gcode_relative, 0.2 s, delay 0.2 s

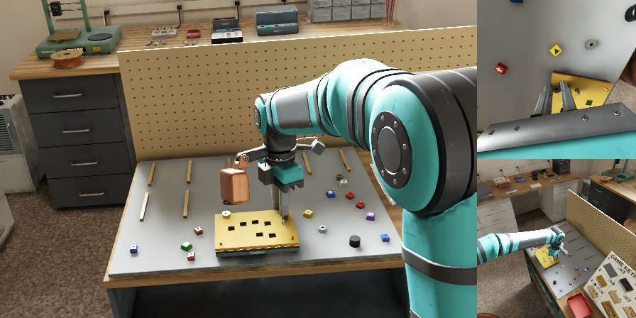R 760 -137 788, 0 0 -100, -100 -3 0, 17. Base. Camera -30 287 1412, 81 -34 -49, -42 -91 -6

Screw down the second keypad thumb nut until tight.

G91 G1 X-0.1 Y-0.1 Z0.0 A0.3 B-0.2 C-20.6 S13.5
